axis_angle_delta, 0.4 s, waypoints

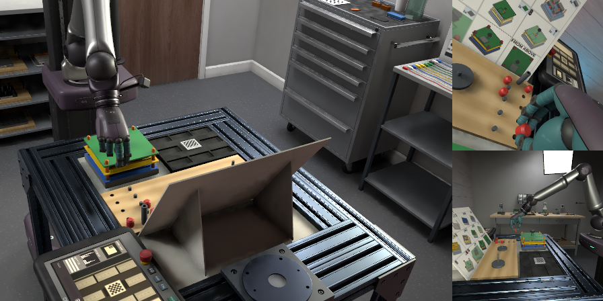R 636 -88 957, 0 0 -100, 99 -14 0, 10, tips 15 33 124, 24 58 124, 6 59 125, -10 42 56, -22 41 51. Base. Camera 1597 -443 1643, -69 49 -53, 53 84 9

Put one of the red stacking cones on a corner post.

position: -3.9 -1.3 1.0; rotation: -0.01 0.00 1.00 6.8; gripper: 0.0; thumb: 0.1 1.1 -0.3; index: -0.1 -0.5 -0.2; middle: 0.1 -0.7 -0.4; ring: 0.0 0.0 0.0; little: 0.0 0.0 0.0
base: 0.0 0.0 0.0
